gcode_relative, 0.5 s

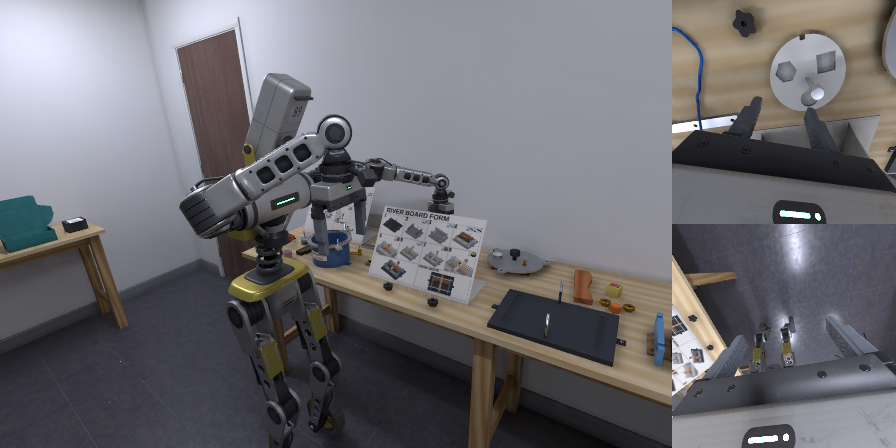R 494 -199 440, 1 0 -100, 0 -100 0, 110. L 318 683 136, 1 0 -100, 92 -39 1, 60. Base. Camera 914 -703 699, -62 71 -33, 77 63 -9

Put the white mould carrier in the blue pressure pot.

T2 G91 G1 X0.0 Y0.0 Z0.0 A0.0 B0.0 C0.0 S60.5
M100 (base) 50.1 0.0 0.0
